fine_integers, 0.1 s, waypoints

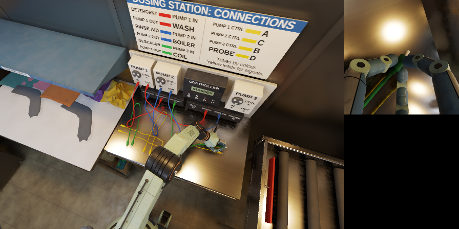R 595 -289 931, 12 -74 -66, -80 -47 37, 12, tips 0 -15 146, 9 5 145, -13 9 146. Base. Camera 199 -141 1909, 44 20 -88, 38 -93 -2
59497,-28890,93068,21450,-10167,6111,1172,0,-1527,14616,919,529,14460,-1311,865,14608,0,0,0

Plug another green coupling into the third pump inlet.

59455,-28848,92598,20100,-9572,7000,1027,0,-1418,14597,890,572,14495,-1239,810,14598,8,-12,0
